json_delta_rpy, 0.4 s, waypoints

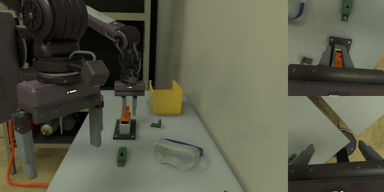R 441 48 254, 0 0 -100, 0 -100 0, 110. L 165 510 118, 0 0 -100, -73 -69 0, 24. Base. Camera 751 -150 460, -59 75 -30, 78 62 2

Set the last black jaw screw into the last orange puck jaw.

{"right": {"position": {"x": -0.2, "y": -0.1, "z": 0.2}, "rotation": {"roll": 0.1, "pitch": -0.1, "yaw": 0.0}}, "left": {"position": {"x": 71.8, "y": -121.2, "z": -53.7}, "rotation": {"roll": 0.2, "pitch": -0.3, "yaw": -2.7}}, "base": {"forward": -0.2, "left": 0.0, "turn_left": 0.0}}
